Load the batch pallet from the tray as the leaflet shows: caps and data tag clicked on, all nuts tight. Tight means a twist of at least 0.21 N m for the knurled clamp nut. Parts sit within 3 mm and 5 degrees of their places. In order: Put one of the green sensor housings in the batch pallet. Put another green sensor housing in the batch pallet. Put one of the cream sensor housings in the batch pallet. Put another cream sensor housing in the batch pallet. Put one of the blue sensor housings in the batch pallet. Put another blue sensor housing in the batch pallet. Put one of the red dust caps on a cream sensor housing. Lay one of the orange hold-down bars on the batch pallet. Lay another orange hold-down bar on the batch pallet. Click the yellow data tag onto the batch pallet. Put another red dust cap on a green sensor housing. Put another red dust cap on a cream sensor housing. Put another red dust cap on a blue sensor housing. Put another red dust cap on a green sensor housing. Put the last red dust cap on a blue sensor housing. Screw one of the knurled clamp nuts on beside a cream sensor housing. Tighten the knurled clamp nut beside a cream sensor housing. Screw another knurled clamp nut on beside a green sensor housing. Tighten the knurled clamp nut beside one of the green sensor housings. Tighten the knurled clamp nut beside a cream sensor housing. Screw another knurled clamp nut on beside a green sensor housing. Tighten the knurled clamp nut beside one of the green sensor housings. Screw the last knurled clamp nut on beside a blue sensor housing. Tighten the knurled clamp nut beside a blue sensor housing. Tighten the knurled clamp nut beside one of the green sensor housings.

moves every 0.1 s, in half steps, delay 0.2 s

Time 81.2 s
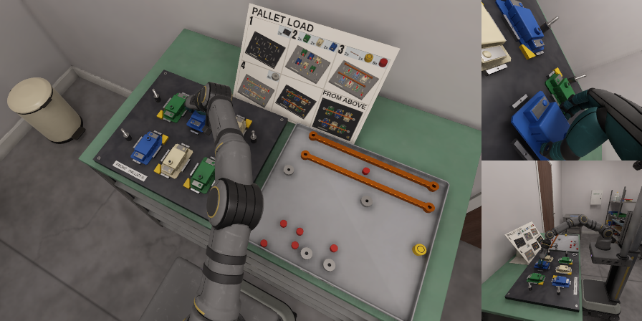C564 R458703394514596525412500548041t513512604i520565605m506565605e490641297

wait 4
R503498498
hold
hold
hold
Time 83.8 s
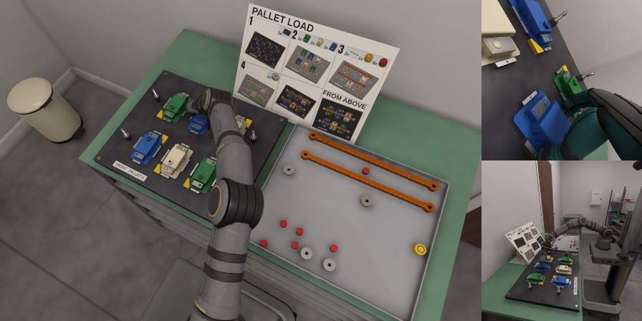C564 R458706394514596525412501547055t513505604i520573606m506573605e490641298

R585432473495534503500i500499500
R614448464494544506500t500504500i500498500m500497500
R637470459493550507500t500509500i500493500m500491500
R646484458493552507500t500512500i500489500m500488500
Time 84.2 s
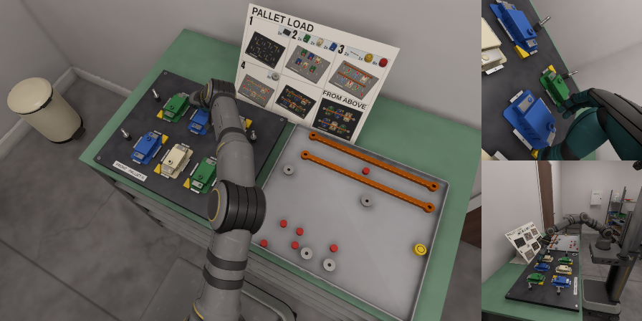C564 R467694391516596521419501558056t513505604i520574606m506573605e493631291

R646494458493552507500t500512500i500489500m500488500
R643500457494552506500t500510500i500489500m500494500
R645504456495552508500t500503500i500494500m500495500
R646508458495552508500t500503500i500496500
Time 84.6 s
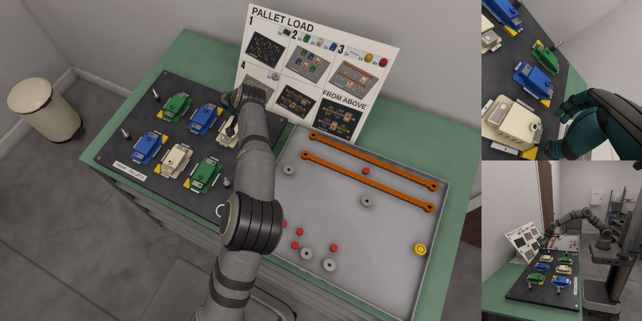C564 R491691384517598512441500580031t513517605i520562606m506560606e499624282

R648510457496550509500i500498499m500497499
R646514458495550508500t500508498i499495498m500495498
R645514456498550508500t500501500i500499500m500499500
R643516457498550508500i500501501m500501501
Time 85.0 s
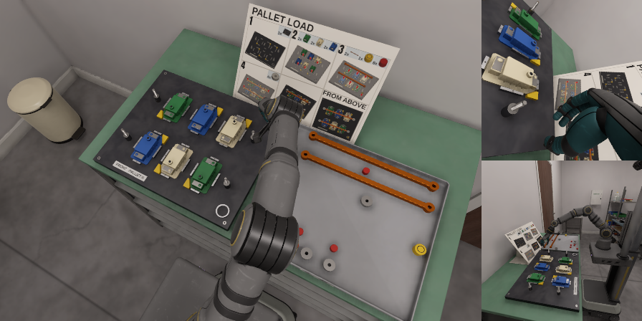C564 R517693376515599505468500595022t513521604i520556605m506556605e504622277

R644516454498550508500
R644518454498550508500
R645518456500552507500
R643520457503552508500
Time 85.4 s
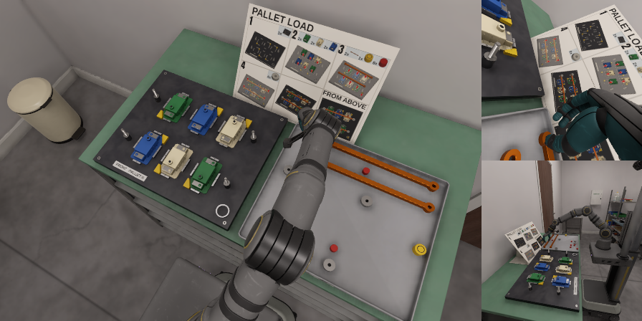C564 R542696368510599500497500600021t513522604i520556606m506556605e510624275

R643522460503552508500
R640524459503550508500
R623526463502546506500
R600526470503538505500
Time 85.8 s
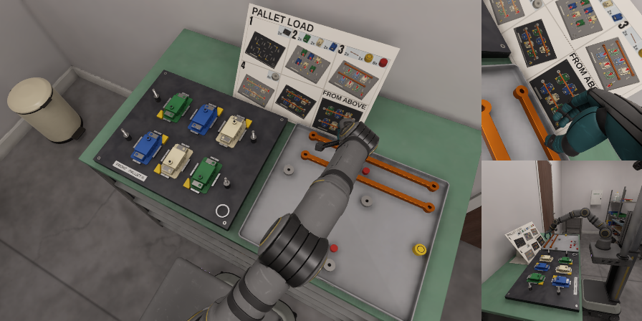C564 R566699360504600498528501596021t513522604i520557606m506556606e516631276

R565526480504526502500
R537522488503516501500
R517516494
hold
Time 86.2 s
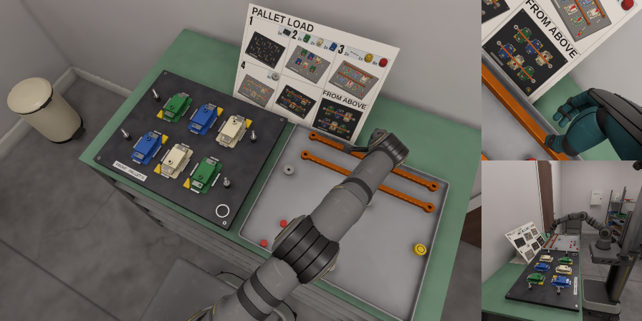C564 R582704355500600499548500588021t513522604i520557606m506556606e520638277

hold
hold
hold
hold
hold
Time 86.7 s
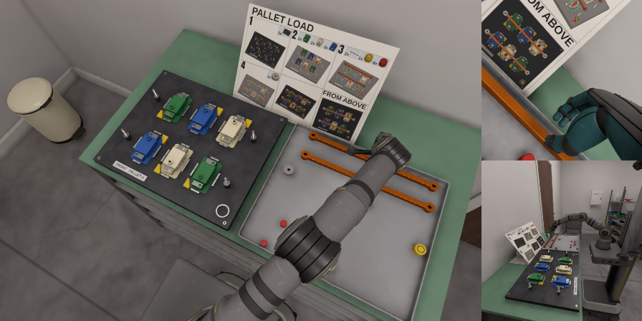C564 R584706355501600499550500587021t513522604i520557606m506556606e520638277

R498500501
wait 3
R497522499
R497542499
R497550499
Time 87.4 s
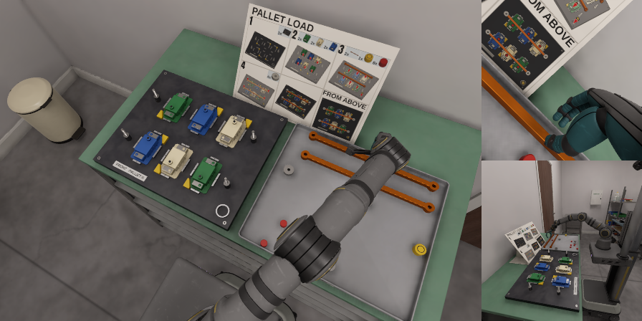C564 R584706355501600499550500587021t513522604i520557606m506556606e520638277

R500536500
R502526499
R502526499i501503500m500503501
Ri501505501m500506502
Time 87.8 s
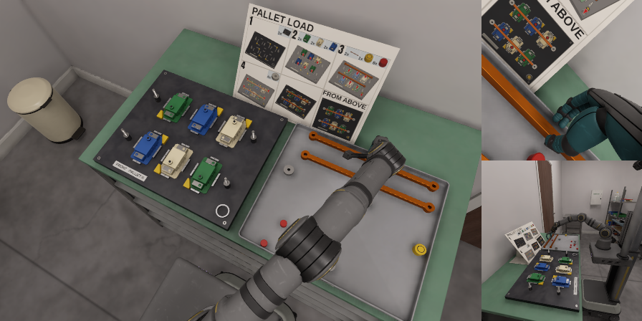C564 R583711355501600500550499587018t513522604i519553605m505553604e521640278

R501520502i501506501m500508503
R503520505i501507502m500509504
R504522507i501508502m500510504
R506522510i501509502m500511505
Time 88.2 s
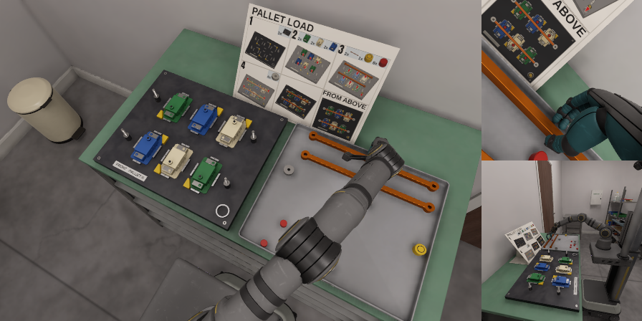C564 R583712355502600501550498587017t513522605i520552604m505551603e521641278

R506522510i501510502m500513505
R504518507i501511502m500514505
R500514500i502512502m500515505
Rm500516505
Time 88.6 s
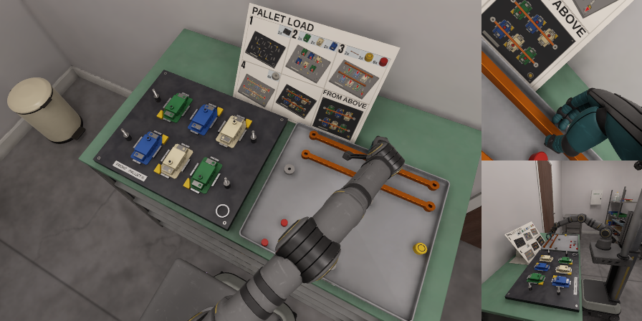C564 R584712356502600501550498587017t513522605i519553605m505551603e521642279

R500514500i502511501m500515505
Ri502510501m500514504
hold
hold
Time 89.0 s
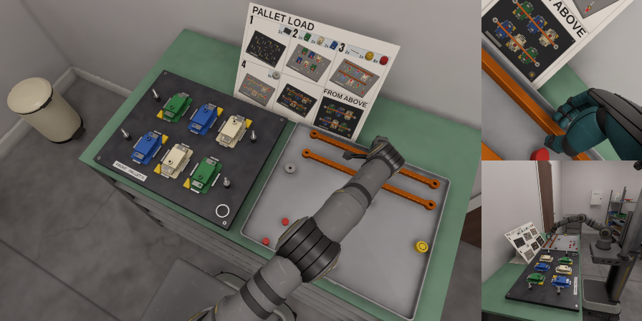C564 R584712355502600501550498587022t513522605i520558606m505556605e521641278

Ri501506500
hold
R502514503i501505500
R507512507496500505500m501511503
R510512512i500504501
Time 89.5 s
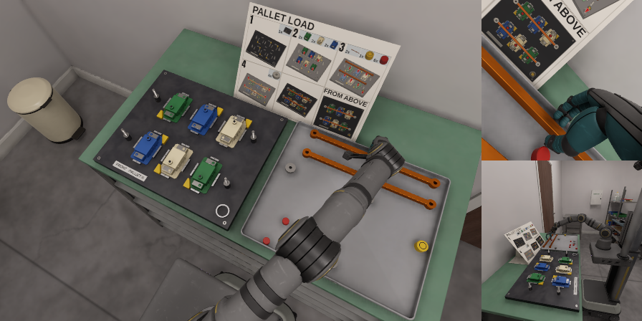C564 R584712355502600501550498587024t513522605i520559605m505557606e521641278

R509518511496500505500i500503501
R504526507m500510502
R502530503i500502501
R502532503i500501500m500509502
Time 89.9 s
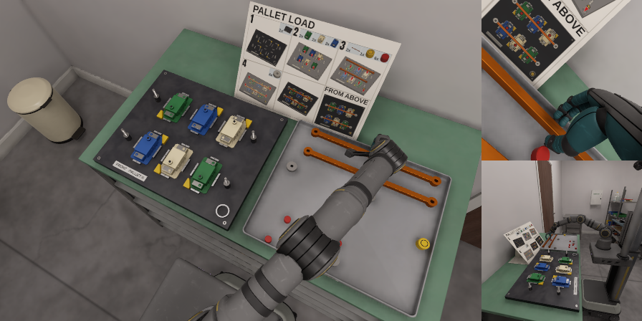C564 R585712357501600500550499587024t513522605i520559606m506558606e522644279

Rm500510503
hold
R502530503i500503501
R503532505m500512504
R503532508m500513504
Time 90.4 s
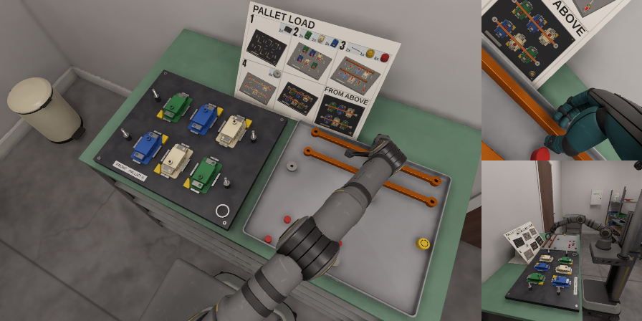C564 R585712357502600501550498587021t513522605i520557605m505555604e522645280

hold
R502528503m500516505
R500524500i501507501m500517505
R499522498m500518505
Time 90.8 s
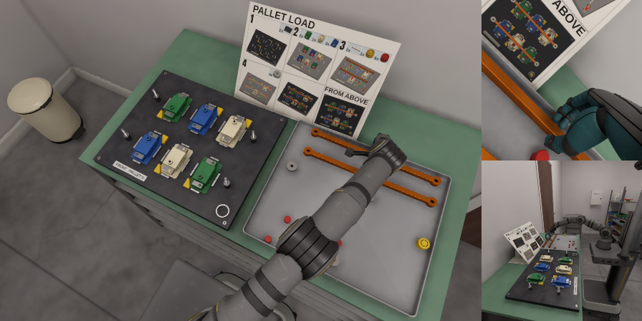C564 R585712358502600501550498587019t513522605i520554605m505552604e522646280

Ri501508501m500519505
Rm500519505
Rm500519505
hold
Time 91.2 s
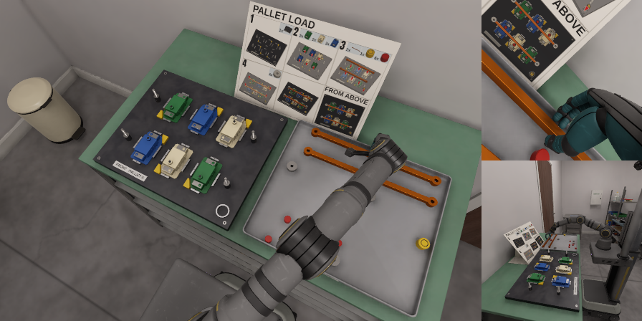C564 R585712357501600501550499587021t513522605i520556605m505554604e522645280

hold
R503526505493498504500m500518504
R507528507t500503500i501500500m500509503
R507532507t500505500i500495500m500503501
R503534505t500505500i500495500m500502500
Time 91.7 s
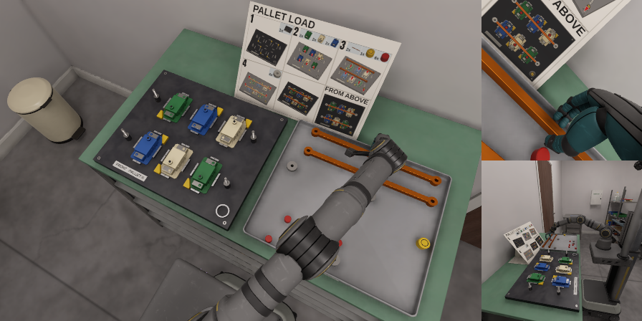C564 R585712358501600500549499587022t513522605i520557605m505555605e522647280

R501534502t500505500i500496500m500504501
R499534498t500505500i500501500m500506503
R498532497494500506500t500501500i500501501
Rt500505498i500499500m500505503
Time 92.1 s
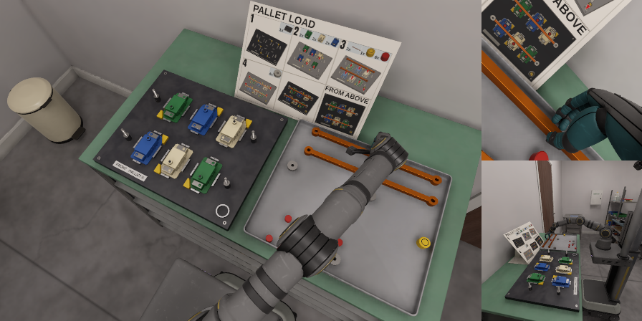C564 R586712359502600500549499587010t513527605i520550605m505549601e522649281

Rt501507497m500504503
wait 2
R500530496
R500526496
R500522496
R500516496
R500508496
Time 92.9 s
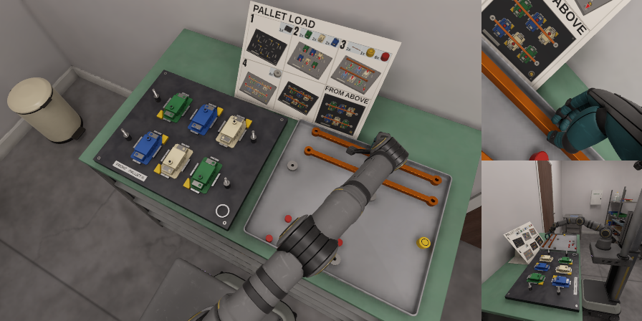C564 R586712359501600500549500587009t513528604i520550605m505549601e522649281

R498500497
R499494498t500503499i499497499
R499490498t500503500m500502502
R500488500
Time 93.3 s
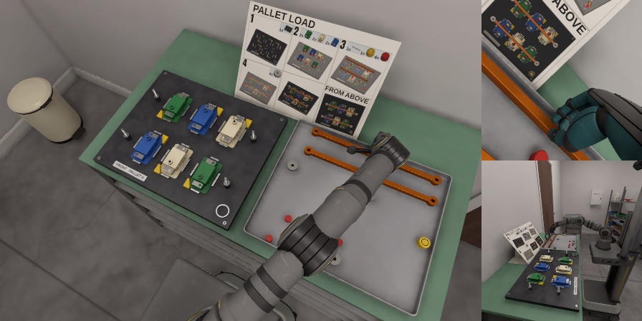C564 R586712358500600498549502587006t514532603i520551605m505551603e522648281

R502490499
Rt500501500i500499500m500499500
Rt499497502i501501501m500499501
Rt499500502i501498501m500497501
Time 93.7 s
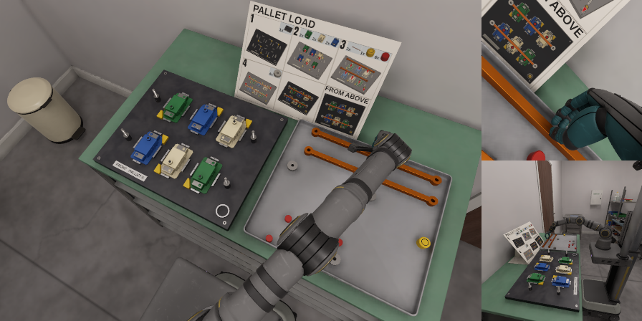C564 R586710358499600498549502587003t514534603i519548604m505552604e522648281

Ri501497501m500496501
Rt500505500i500495500m500495500
R500498500t500497500i500502500m501500500
R500490500t500489500i500510500m500507500
R500482500t500487500i500511500m500509500
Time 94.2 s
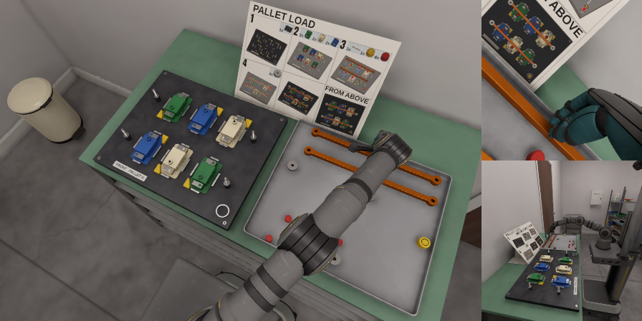C564 R586710358499600498549502587000t513535605i520545606m505548606e522648281

R499484498
hold
hold
hold
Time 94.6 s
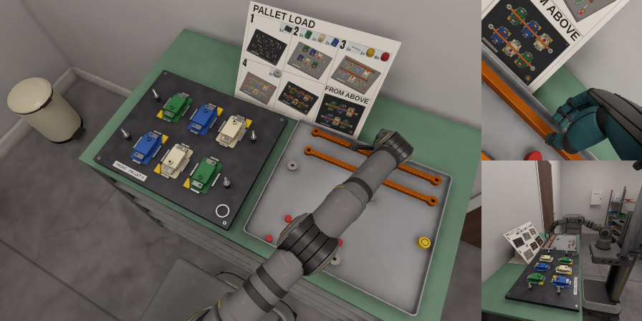C564 R586708358499600498549503587020t513523605i520556606m505556606e521647281

hold
R501516502502498499500
R504532502
R504540502502498499500
R503532501
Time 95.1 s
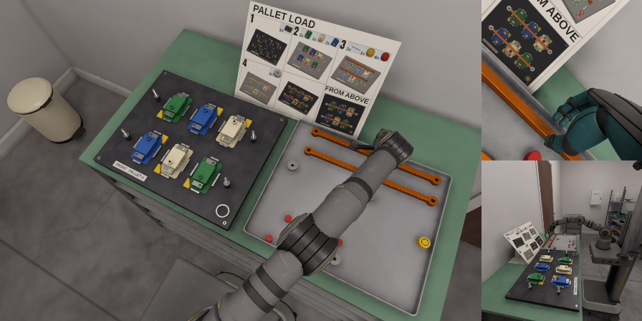C564 R586709358499600498549502587022t513522605i520556606m505557606e522648281

R500530500
R500528500i500504501
R499528503i500505501m501507503
Ri501507501m501508504
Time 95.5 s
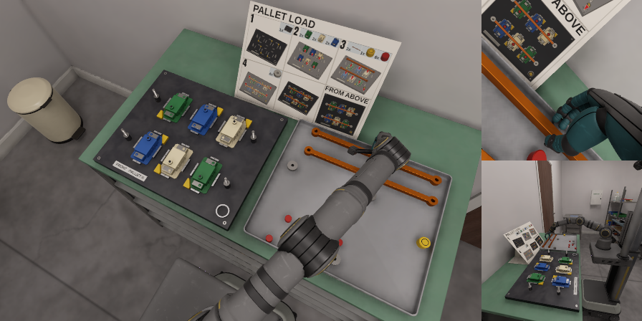C564 R586712359501600500548500588017t513522605i520553605m505551603e522649281

R502528506m501510504
R503528508i501509502m501511505
R504530510i501510502m501513506
R505528511i501512502m501515506
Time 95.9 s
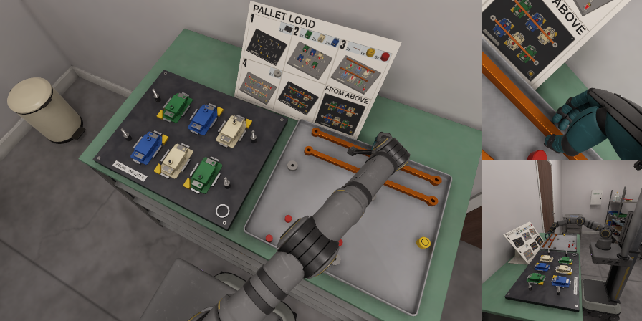C564 R587712359501600500548499588016t513522605i520551604m505550602e522650281

R502524506i501513502m500516506
R498520501i501513502m500518506
R496520498i501513502m500518506
Ri501512502m500518505
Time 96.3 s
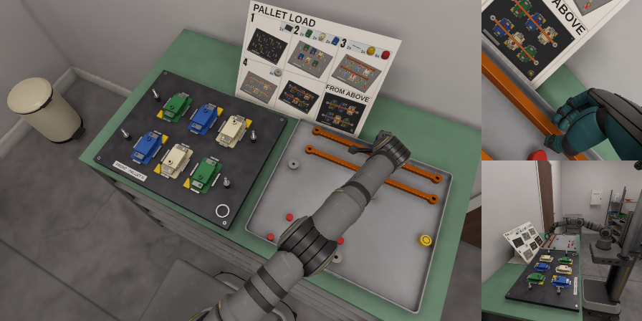C564 R587712360502600500548499588018t513522605i519553604m505552603e522652282

Ri501511501
Rm501516504
Ri501507501
hold
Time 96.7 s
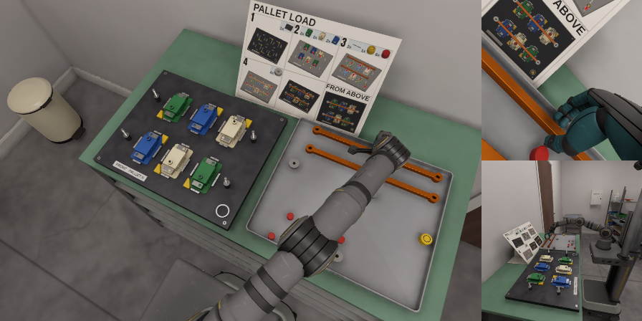C564 R587712359502600500548499588024t513522605i520560606m505557606e522651281

Ri501504501
Ri501503500m500512502
R497512502i501502500
R494494502496502505500i501501500m500511502
R488480500496506505500
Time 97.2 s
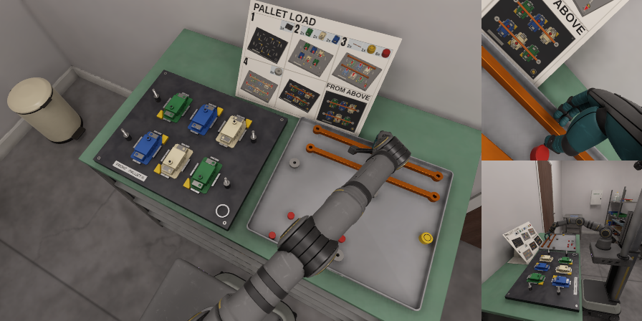C564 R587712359501600500548499588025t513522605i520561606m505558606e522650281

R483472499498508504500i500498500m501509502
R485472498498508501500i499496499
R489484497i499496499m500494498
R494492499i499497499m499490497
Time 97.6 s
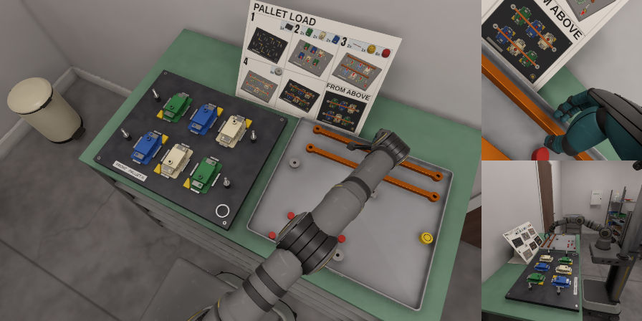C564 R585708359500600499552501586029t513522605i521560606m506568608e520645281

Rm499491498
Ri500499500m500495499
hold
R500498496500512500500
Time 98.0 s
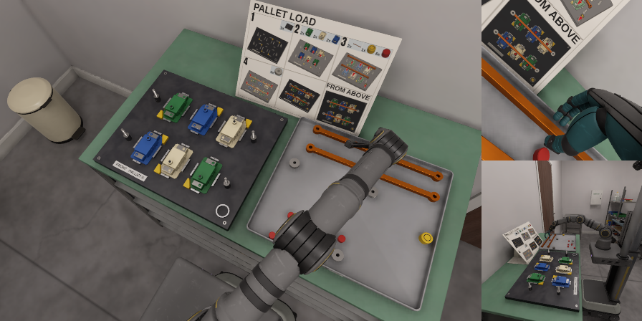C564 R584707359500600499552501585023t513522605i520557605m505558606e520644281

R499496491500536500500
R497494483500564500500t500499500i500501500m500501500
R496492479500586500500
R497490473499598498500
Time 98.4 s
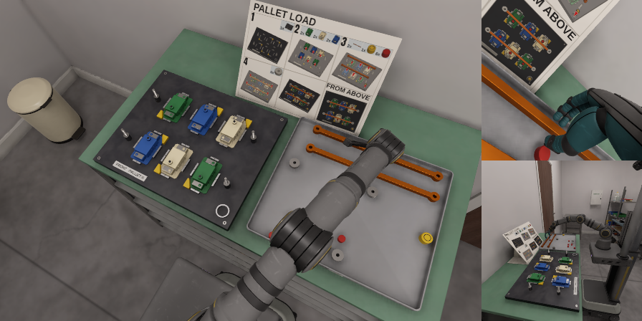C564 R584707358499600499566502575023t513522605i520557605m506557606e516640283

R500488474501604497500i500501500
R500490477500596496500
R498496482500578496500
R499500487499554498500
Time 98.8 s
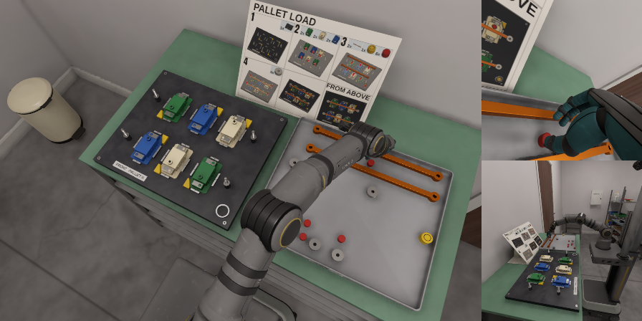C564 R583706353499600500597501526025t513521605i520558605m506558606e504641292

hold
hold
hold
R500500500499500498500
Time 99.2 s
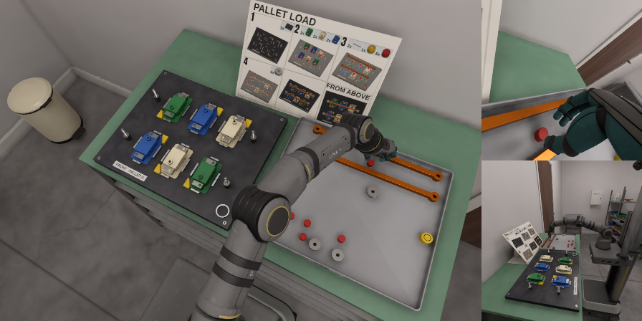C564 R583706351499600500600501502025t513521605i520558605m506558606e502645295

hold
hold
hold
hold
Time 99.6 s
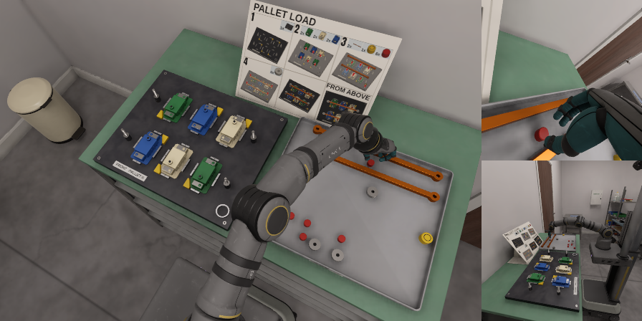C564 R583706351500600499600500502025t513521605i520558605m506558606e501645295

hold
R502500499
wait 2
R501518497
R502532496501500502500
R502542496
R502534499t500504500i500497500m500496500
R500526500t500506500i500492500m500494500
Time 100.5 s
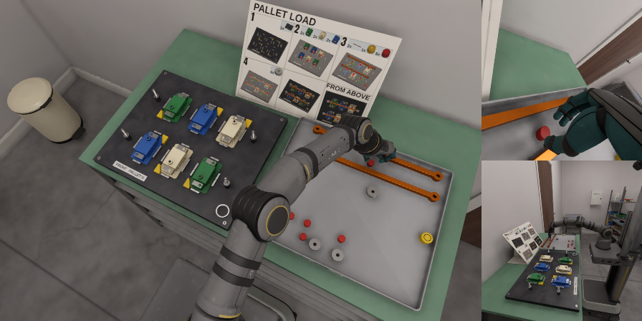C564 R583709351500600500600500502025t513521605i520558605m506558606e502646295

R500516500t500506500i500494500m500494500
R500508500t500506500i500495500m500494500
R500506500t500503499i500499499m500498499
Rt501508497i499496498m500497498
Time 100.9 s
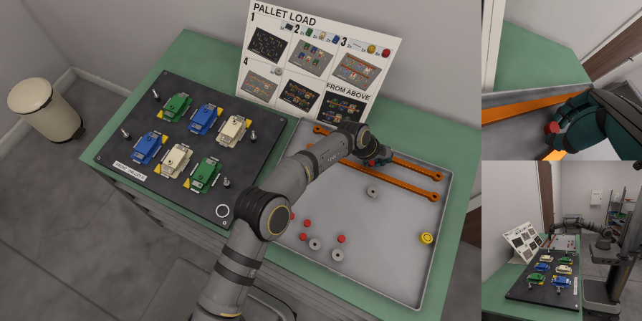C564 R583714351499600500600501502015t513525605i520553606m506552606e502648296

Rt501513495i499494498m499496497
Rt502513495i499493498m499495497
R502500499t502513496m500495498
hold
